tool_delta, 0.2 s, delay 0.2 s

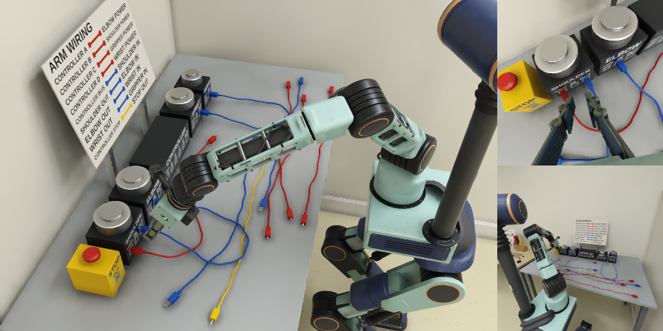R -228 962 800, -45 87 23, 45 0 89, 25. Base. Camera 1055, 0 68 73, 100 0 0

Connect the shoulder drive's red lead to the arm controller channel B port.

R514597497481500531500 B500500500
